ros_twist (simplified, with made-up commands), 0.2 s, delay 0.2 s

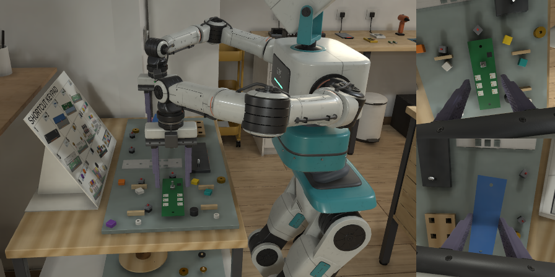R 510 -200 80, 0 0 -100, 99 -12 0, 57. L 467 199 69, 0 0 -100, -100 0 0, 68. Base. Camera 460 1183 653, -8 -90 -42, -100 8 1

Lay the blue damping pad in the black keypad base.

right_twist: {linear: {x: -0.154, y: 0.211, z: 0.005}, angular: {x: 0.01, y: 0.02, z: 0.15}}
right_gripper: {position: 0.051}
left_twist: {linear: {x: 0.000, y: 0.000, z: 0.000}, angular: {x: 0.00, y: 0.00, z: 0.00}}
left_gripper: {position: 0.068}
cmd_vel: {linear: {x: 0.000, y: 0.000}, angular: {z: 0.00}}
